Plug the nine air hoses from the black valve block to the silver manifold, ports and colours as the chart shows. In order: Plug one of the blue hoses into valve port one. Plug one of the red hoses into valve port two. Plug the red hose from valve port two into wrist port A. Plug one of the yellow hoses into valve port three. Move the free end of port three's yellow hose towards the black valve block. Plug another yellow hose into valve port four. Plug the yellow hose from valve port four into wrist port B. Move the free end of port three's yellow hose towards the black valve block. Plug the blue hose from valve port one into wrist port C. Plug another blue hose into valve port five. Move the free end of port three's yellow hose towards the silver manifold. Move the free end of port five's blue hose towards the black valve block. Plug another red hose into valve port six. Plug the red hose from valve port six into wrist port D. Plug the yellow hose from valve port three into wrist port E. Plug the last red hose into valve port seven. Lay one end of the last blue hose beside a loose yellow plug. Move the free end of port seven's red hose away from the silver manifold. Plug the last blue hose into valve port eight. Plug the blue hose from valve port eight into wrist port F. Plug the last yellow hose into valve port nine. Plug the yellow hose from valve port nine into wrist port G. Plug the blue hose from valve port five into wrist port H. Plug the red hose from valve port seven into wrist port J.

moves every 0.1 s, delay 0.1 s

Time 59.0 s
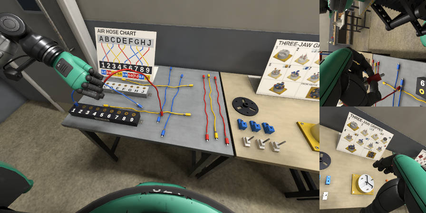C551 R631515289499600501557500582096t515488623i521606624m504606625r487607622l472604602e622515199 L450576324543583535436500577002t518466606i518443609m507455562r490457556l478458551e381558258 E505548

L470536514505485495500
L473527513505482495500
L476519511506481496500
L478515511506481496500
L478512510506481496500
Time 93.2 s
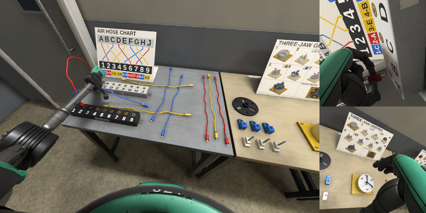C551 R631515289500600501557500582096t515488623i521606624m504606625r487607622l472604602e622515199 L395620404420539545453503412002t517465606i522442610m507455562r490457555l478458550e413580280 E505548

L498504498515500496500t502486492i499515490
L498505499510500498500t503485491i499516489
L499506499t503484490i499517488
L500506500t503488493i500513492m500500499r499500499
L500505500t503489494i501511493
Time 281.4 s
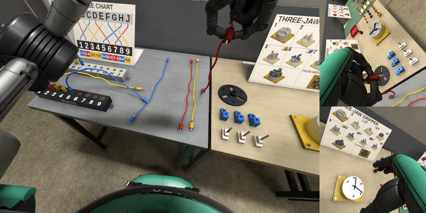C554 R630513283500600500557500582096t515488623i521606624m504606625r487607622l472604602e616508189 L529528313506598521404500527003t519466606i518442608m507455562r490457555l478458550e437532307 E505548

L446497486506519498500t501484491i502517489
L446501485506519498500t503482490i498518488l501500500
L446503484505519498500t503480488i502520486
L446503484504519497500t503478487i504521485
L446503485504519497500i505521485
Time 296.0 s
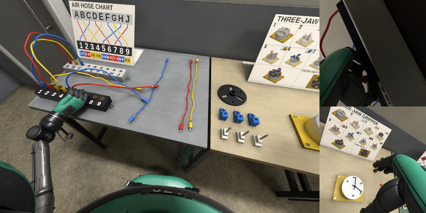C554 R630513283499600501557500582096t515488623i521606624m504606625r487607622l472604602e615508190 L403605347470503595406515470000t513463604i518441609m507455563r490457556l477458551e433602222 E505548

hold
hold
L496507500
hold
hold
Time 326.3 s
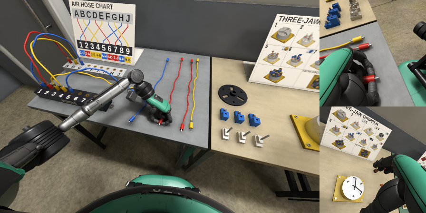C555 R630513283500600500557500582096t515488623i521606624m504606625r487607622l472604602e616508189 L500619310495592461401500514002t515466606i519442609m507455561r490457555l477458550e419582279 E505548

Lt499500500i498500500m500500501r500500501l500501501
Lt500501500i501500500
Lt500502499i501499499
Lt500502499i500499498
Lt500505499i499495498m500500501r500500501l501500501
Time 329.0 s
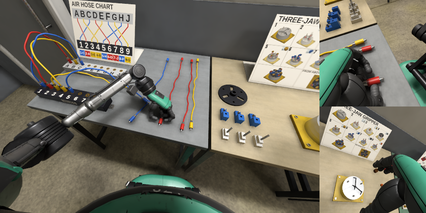C555 R630513283500600500557500582096t515488623i521606624m504606625r487607622l472604602e616508189 L500617312491590458402500521014t518473606i517432608m506456574r490460566l479461559e424580283 E505548

hold
L500502500499503501500
hold
Lm501501500
hold
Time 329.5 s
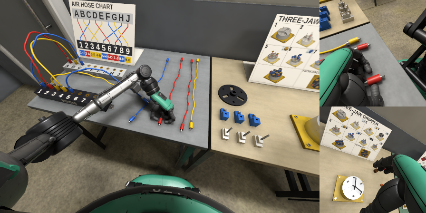C555 R630513283500600500557500582096t515488623i521606624m504606625r487607622l472604602e616508189 L501619312487589456404500530014t518473606i517433607m506456574r490460566l479461559e427580285 E505548

Lt500495500i501505500
hold
hold
Lt499503500i500505500
hold
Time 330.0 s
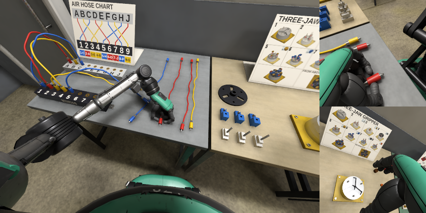C555 R630513283500600500557500582096t515488623i521606624m504606625r487607622l472604602e616508189 L500619312486589456404500530007t518469606i518437607m507457574r490460566l479461559e427580285 E505548

Li500504500
Li501504501
Li501504501
Li501505501m499499500
Li500505500
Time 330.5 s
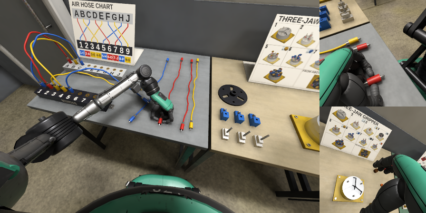C555 R630513283500600500557500582096t515488623i521606624m504606625r487607622l472604602e616508189 L501619312486589456404500530007t517473606i519445608m507457574r490460566l479461559e427580285 E505548

Lt500497500i500503498
Lt501487496i502510493m500500498r500499498l500500498
Lt502479491i504516487m500500497r500500497l501500497
Lt502478489i505519485m500500497
L500489499t502478488i505523484m500500497r500500497l501499497
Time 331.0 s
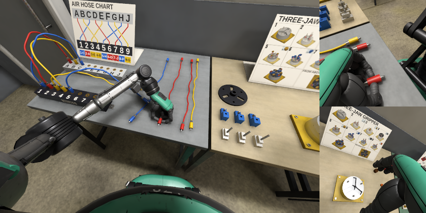C555 R630513283500600500557500582096t515488623i521606624m504606625r487607622l472604602e616508189 L500619312486589456404500530002t518468606i519445608m506456572r490460564l479461557e427580285 E505548

L499467498501499499500i505523484m500500497r500500497
L497448496502498499500t502481489i505522484m500500497l500500498
L495441493504496499500t502486491i504519486m500500497r500500497l500500498
L493441489505495499500t502488492i504518488m500500497l500500498
L491441487506495499500t502485490i505520485m500500497r500499497l500499498
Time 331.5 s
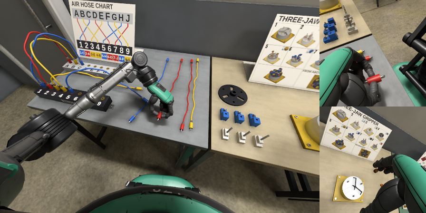C555 R630513283500600500557500582096t515488623i521606624m504606625r487607622l472604602e616508189 L499599311489591460403500526002t518467607i519444609m506456567r490460560l479460554e421576286 E505548

L486443485506496499500t502483489i505522484m500500497l500499498
L480446483506497498500t502481487i506523481r500499498
L473452481507500498500t502480486i506524480m500499498l500499499e473483497
L466457479509506498500r499499499l500499499e465474496
L460463478510510497500i506524481e462473491
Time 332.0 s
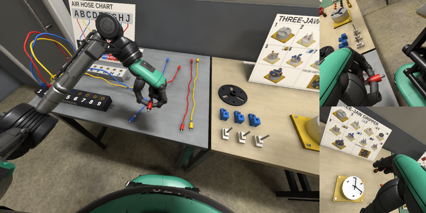C555 R630513283500600500557500582096t515488623i521606624m504606625r487607622l472604602e616508189 L488571302494596474403500523002t518467607i518444609m506455563r490459557l478459551e408567285 E505548

L454469477511513497500e458473482
L449477480511512496500r500498499e453473471
L444486486511511495500e452476458
L447496494511507495500e458485451
L456504501510503496500
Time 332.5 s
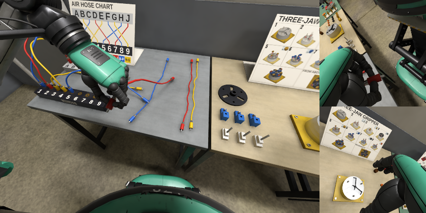C555 R630513283499600500557500582096t515488623i521606624m504606625r487607622l472604602e616508189 L466561294497600493408500539002t518467607i518444609m506455563r490457556l478458551e386556268 E505548

L465510505509500496500
L468511507509499496500e482496457
L466515511511497496500e496522461
L463520514513496495500e507540463
L460523518514494495500e512542462
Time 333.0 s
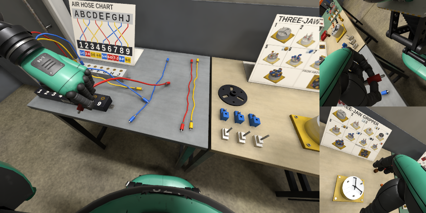C555 R630513283499600500557500582096t515488623i521606624m504606625r487607622l472604602e616508189 L448566298505599511407501538002t518467607i518444609m506455563r490457556l478458551e380560247 E505548

L460523521516492495500e517539465
L463522523517490495500
L468520522516489496500
L473517522516487497500
L477515522516486498500
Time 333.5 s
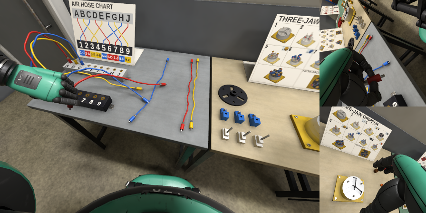C555 R630513283500600500557500582096t515488623i521606624m504606625r487607622l472604602e616508189 L429577311510590542402501521002t518467607i518444609m506455563r490457556l478458551e390577232 E505548

L479514522516486498500
L481512522516487499500
L482511522516486499500
L483511523516486500500
L483510524516486501500
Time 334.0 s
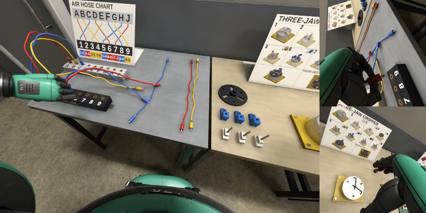C555 R630513283500600500557500582096t515488623i521606624m504606625r487607622l472604602e616508189 L419582322499576566400500498002t518467607i518444609m506455563r490457556l478458551e400587224 E505548

L483509525516486501500
L483507526516486502500t501481487
L483504527516486503500
L483506531515486503500
L483513536514487503500
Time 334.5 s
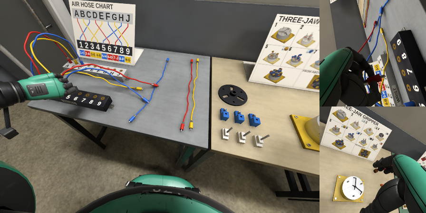C555 R630513283500600500557500582096t515488623i521606624m504606625r487607622l472604602e616508189 L410584335481558580403499477002t517467607i518444609m506455563r490457556l478458551e410593222 E505548

L486522534511490503500
L491528526507494502500
L496524516504498501500
L499513507
hold
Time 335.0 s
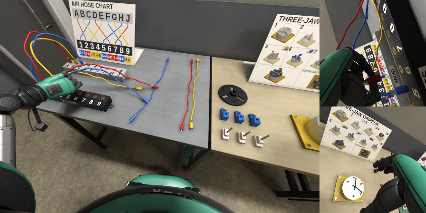C555 R630513283500600500557500582096t515488623i521606624m504606625r487607622l472604602e616508189 L404595347469546584406500466002t517467607i518444609m506455563r490457556l478458551e415596225 E505548

Lt501484489i505521484m500500499
Lt500489492i504518488m500499498r500499499l500499499
L501502501t500493494i503514491
L501509501504499498500i503515490m500499500r500500499
L501516500507499497500m500500501
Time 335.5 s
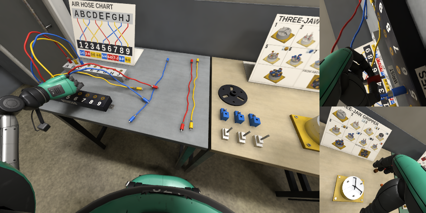C555 R630513283500600500557500582096t515488623i521606624m504606625r487607622l472604602e616508189 L404596348470544584406501466003t516467607i519444609m506454561r490456555l478457550e416597224 E505548

L501518500506500497500t500492494i503516490m500501501r500501500l501501501
L501513500t500493495i502515491
L500510500r500500501
L500507500
L500506500
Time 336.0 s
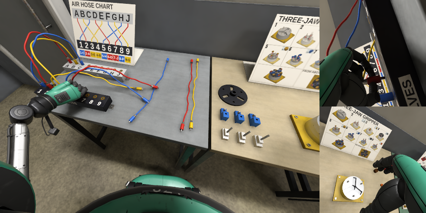C555 R630513283500600500557500582096t515488623i521606624m504606625r487607622l472604602e616508189 L405602348471540587406505466002t515467607i520444609m506455562r490457556l478458551e420598222 E505548

L501506500
Lt503491494i502516490
Lt504489492i502518488
Lt505487491i503520486
Lt506484489i504521484
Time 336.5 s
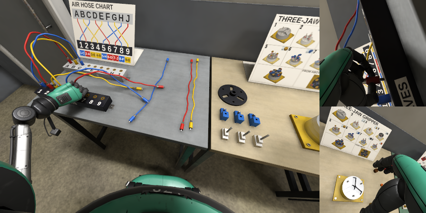C554 R630513283500600500557500582096t515488623i521606624m504606625r487607622l472604602e616508189 L405603348470540587406505466002t513467607i519444609m506455562r490457556l478458551e420598222 E505548

Lt507482488i505523483
Lt507480486i505525480
L499503500
L499500500i505524482
L500497500e502501502
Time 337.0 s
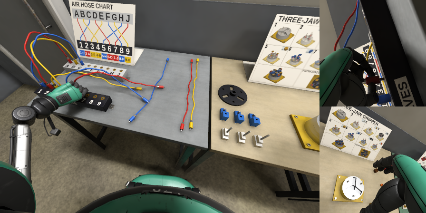C555 R630513283500600500557500582096t515488623i521606624m504606625r487607622l472604602e616508189 L405603348470540587406505466002t513467607i519444609m506455562r490457556l478458551e420598222 E505548

L501495501
L502494501t506482487i505522483
Lt505486490i504519487r499500499l500499499
Lt505490493i503515491m500499499r499499498
Lt504492494i503514492r500500499
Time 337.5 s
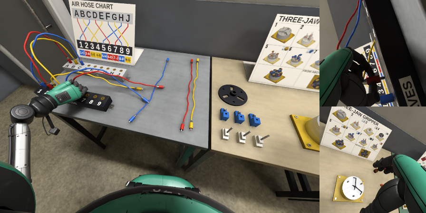C555 R630513283500600500557500582096t515488623i521606624m504606625r487607622l472604602e616508189 L405601348471541587406505466002t516467607i518444609m506455562r490457555l478458550e420598223 E505548

hold
Lm500501501l500501501
hold
hold
hold
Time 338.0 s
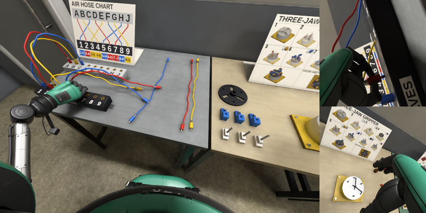C555 R630513283500600500557500582096t515488623i521606624m504606625r487607622l472604602e616508189 L405601348471540587406505466002t518467607i518444610m506455562r490457555l478458551e420598223 E505548

hold
L498500499
L497501498
L498502498
L499502499
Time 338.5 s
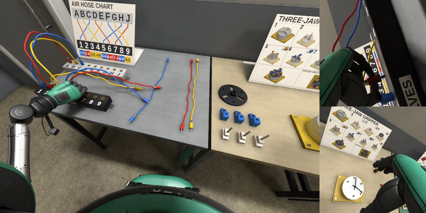C555 R630513283500600500557500582096t515488623i521606624m504606625r487607622l472604602e616508189 L405602347471540587406505466002t518467607i518444610m506455562r490457555l477458551e420598222 E505548

L500503500t500492494i503514491r500500501l501500500
L500504500
L500504500
L500504500
Lt501490493i503517489
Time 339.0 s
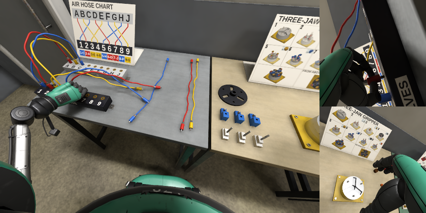C555 R630513283500600500557500582096t515488623i521606624m504606625r487607622l472604602e616508189 L404603347471540587406505466002t517467607i519444610m506455562r490457556l478458551e421598222 E505548

Lt502488492i504519487
Lt502485490i504521485
Lt503483489i505522483
Lt503481487i506524481
Lt503480486i506525480
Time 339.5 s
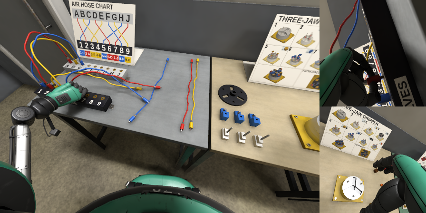C555 R630513283500600500557500582096t515488623i521606624m504606625r487607622l472604602e616508189 L405603347471540587406505466002t517467607i518444609m506455562r490457556l478458551e421598222 E505548

L499504500
L499507500i506524481
L498510501
L498512501
L497512501
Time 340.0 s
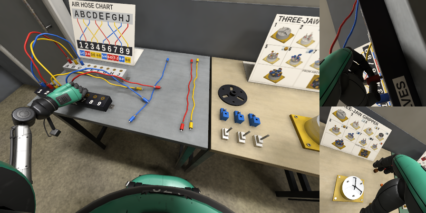C554 R630513283499600500557500582096t515488623i521606624m504606625r487607622l472604602e615508190 L404604348470540587406505466002t516466606i518444609m506455562r490457556l478458551e421598222 E505548

L497512501
L496512501
L496510501
L495509500
hold
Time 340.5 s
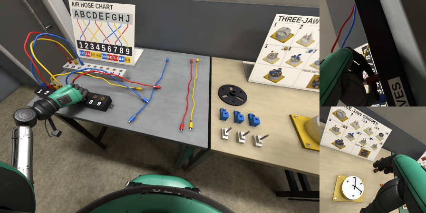C554 R630513283499600501557500582096t515488623i521606624m504606625r487607622l472604602e615508190 L404605348471540587406506466001t515466606i518443609m506455562r490457556l478458551e420598222 E505548

L495509499
hold
hold
hold
L498505500
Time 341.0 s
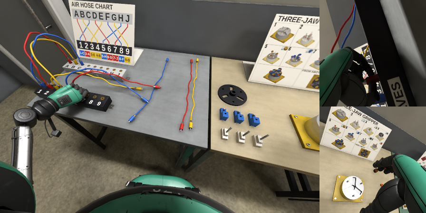C554 R630513283499600500557500582096t515488623i521606624m504606625r487607622l472604602e615508190 L403605348471540587406506466001t515465606i518443609m506455562r490457556l478458551e420598222 E505548

L500501500
L501499500
L500497500
hold
hold
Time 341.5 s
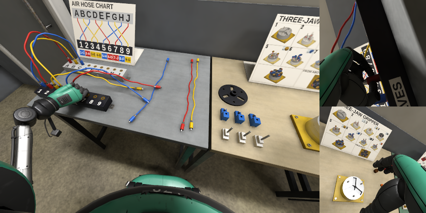C555 R630512283500600500557500582096t515488623i521606624m504606625r487607622l472604602e616508189 L405605347471541586406505466001t517466607i518443609m506455562r490457556l478458551e421598222 E505548

hold
hold
L500499499t502484491i504520487
L500500499t500494497i501508497
Lt500501500i499500500
L500501500t500501500i500499500
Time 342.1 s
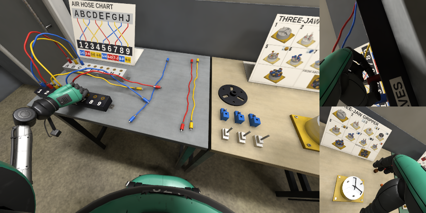C555 R630513283500600500557500582096t515488623i521606624m504606625r487607622l472604602e616508189 L404605347471540587406505466004t517467607i518442610m506455562r490457556l478458551e421598222 E505548

Lt500502499i500499499
L500500499t500502499i500499499
L503498493t500506501i499494499m500501502r500501501l500501501
L505495486t500509500i499489498m500501506r500500503
L506491482t500505500i499491498m500502507r500502506l501502505
L506487483t501500499i500497499m500501507r500501504l501501504
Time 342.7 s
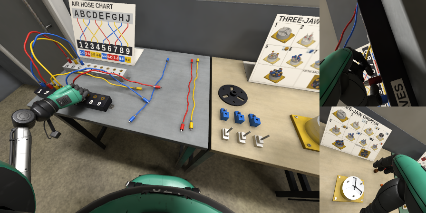C555 R630513283500600500557500582096t515488623i521606624m504606625r487607622l472604602e616508189 L406603344471540587406505466015t517475607i517433608m506456566r490457558l478459552e422598217 E505548

L505485486m500500506r500502506l501502504
L505483488r500501505l501502503
L504483489t500499500m500499503r500501503l500501503e502498492
L507482490498500500500r500500502l500500502e501499495
L520483498490498497500e494500509
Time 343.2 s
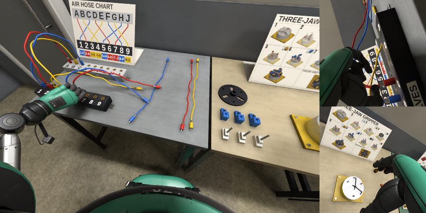C555 R630513283500600500557500582096t515488623i521606624m504606625r487607622l472604602e616508189 L408596337471541587406505466014t518473607i517433608m506457574r490460565l479462558e423597212 E505548

L533483506481495493500l500499501e487503527
L541483512476492490500e487505544
L542485513475489489500e491504554
L543487513476488489500e497502559
L543490511477487488500e504501560
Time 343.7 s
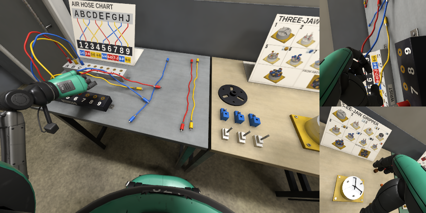C555 R630513283500600500557500582096t515488623i521606624m504606625r487607622l472604602e616508189 L426589340469571564412504453013t517473607i517433608m506456574r490460566l478461559e418598233 E505548

L544493511479486487500e512500558
L545496512480485486500e520498554
L546498513481484485500e528496548
L546499513482484485500e530495541
L547499512484483484500e523492534
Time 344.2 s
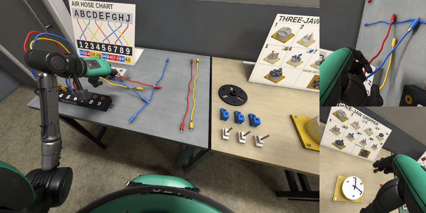C555 R630513283500600500557500582096t515488623i521606624m504606625r487607622l472604602e616508189 L448588345477593527428502431013t517473607i517433608m506456574r490460566l478461559e429597259 E505548

L547499512485483484500e514491529
L547499512487482483500e507490524
L547501512489481483500e503490521
L548504512491479483500e507493515
L547508512492478483500e508496510
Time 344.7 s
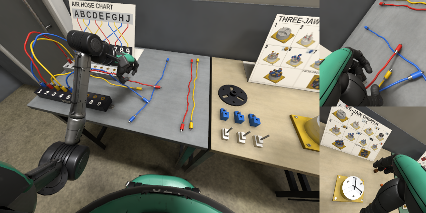C555 R630513283500600500557500582096t515488623i521606624m504606625r487607622l472604602e616508189 L475588351503600498457500410013t517473607i517433608m506456574r490460566l478461559e433592272 E505548

L544519511495477484500e506500501
L539530510497477486500e502504494
L531537507498482490500e500506490
L522535505499488494500e503506490
L512522502
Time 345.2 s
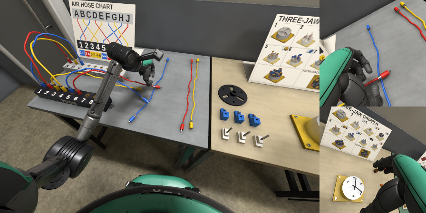C555 R630513283500600500557500582096t515488623i521606624m504606625r487607622l472604602e616508189 L493601355523597496487499401013t517473607i517433608m506456574r490460566l478461559e436593271 E505548

L505509500
L500501500501500499500
hold
hold
L500509508500493501500e497497505
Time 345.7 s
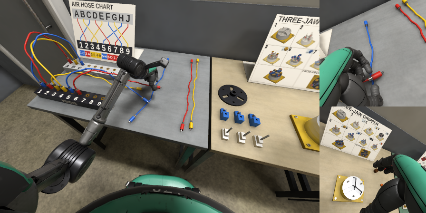C555 R630513283500600500557500582096t515488623i521606624m504606625r487607622l472604602e616508189 L495605355525597497490500401013t517473607i517433608m506456574r490460566l478461559e436594269 E505548

L501519516500487503500e500496508
L501526518500486503500e504497507
L502525514500488502500e504498504
L501522508e496497503
L500517503501497501500e494498501
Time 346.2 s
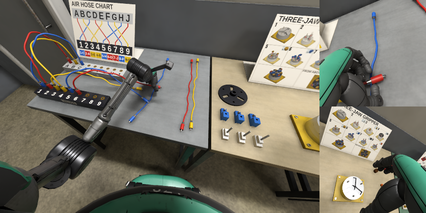C555 R630513283500600500557500582096t515488623i521606624m504606625r487607622l472604602e616508189 L496615362521598501508499400013t517473607i517433608m506456574r490460566l478461559e436592272 E505548

L499511500
hold
hold
hold
hold
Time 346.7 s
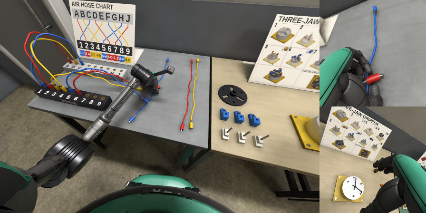C555 R630513283500600500557500582096t515488623i521606624m504606625r487607622l472604602e616508189 L495619362521598502509500400013t517473607i517433608m506456574r490460566l478461559e435592272 E505548

hold
Lt500497500i500503500
Lt500495500i500505500
hold
Li501505500
